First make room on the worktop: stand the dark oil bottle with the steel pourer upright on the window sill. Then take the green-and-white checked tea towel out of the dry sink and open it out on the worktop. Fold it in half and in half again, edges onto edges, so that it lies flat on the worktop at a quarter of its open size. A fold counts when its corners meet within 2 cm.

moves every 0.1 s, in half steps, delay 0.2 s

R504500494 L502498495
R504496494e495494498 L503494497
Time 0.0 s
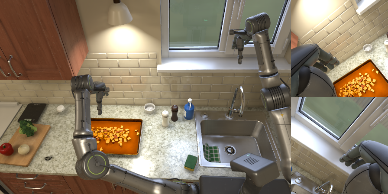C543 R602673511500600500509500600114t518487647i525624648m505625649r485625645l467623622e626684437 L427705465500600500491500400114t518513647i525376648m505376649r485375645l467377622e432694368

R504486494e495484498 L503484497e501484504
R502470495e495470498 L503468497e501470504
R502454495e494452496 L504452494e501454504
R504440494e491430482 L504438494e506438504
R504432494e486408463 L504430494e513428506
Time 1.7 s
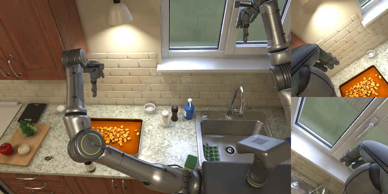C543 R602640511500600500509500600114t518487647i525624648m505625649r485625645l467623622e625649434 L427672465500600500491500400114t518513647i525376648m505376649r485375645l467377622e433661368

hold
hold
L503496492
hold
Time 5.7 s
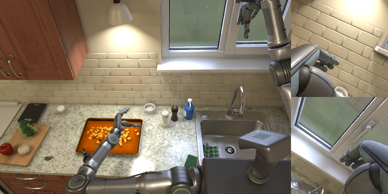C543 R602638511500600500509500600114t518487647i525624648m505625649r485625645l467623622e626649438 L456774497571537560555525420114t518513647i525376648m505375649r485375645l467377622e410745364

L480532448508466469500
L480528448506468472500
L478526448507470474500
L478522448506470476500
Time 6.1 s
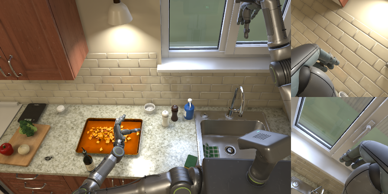C543 R602638511500600500509500600114t518487647i525624648m505625649r485625645l467623622e626649437 L452780490562521576574516435114t518513647i525376648m505375649r485375645l467377622e412755354

L481520450505472479500
L481518451504474481500
L483516455504478483500
L484514459503480486500
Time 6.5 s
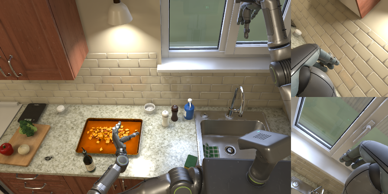C543 R602638511500600500509500600114t518487647i525624648m505625649r485625645l467623622e626649437 L448783482550511586586507449114t518513647i525376648m505375649r485375645l467377622e416761346

L486510464504484488500
L489508472502486489500
L493504477502490493500
L496502484500494496500
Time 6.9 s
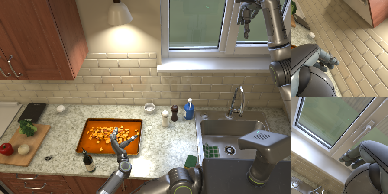C543 R602638511500600500509500600114t518487647i525624648m505625649r485625645l467623622e626649437 L444786476541505591591500459114t518513647i525376648m505375649r485375645l467377622e418765341

L498500490501496497500
L500498496
hold
hold
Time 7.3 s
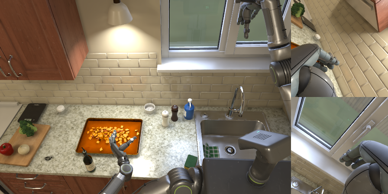C543 R602638511500600500509500600114t518487647i525624648m505625649r485625645l467623622e626649437 L443786474538504593593498463114t518513647i525376648m505375649r485375645l467377622e419766340

hold
hold
L503496497
L504494494
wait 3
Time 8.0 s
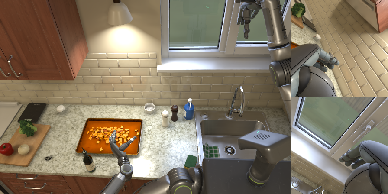C543 R602638511500600500509500600114t518487647i525624648m505625649r485625645l467623622e626649437 L443786474537503593593498463114t518513647i525376648m505375649r485375645l467377622e419766339

L494504485498496501500t500499500i500502500m500502500r500502500l500501501
L484510470496490501500t500495501i500505501m500505500r500505500l500503502
L471522447494480500500t500494501i500505501m500505500r500505500l500504502
L459532426494470500500t500493500i500506500m500505500r500505500
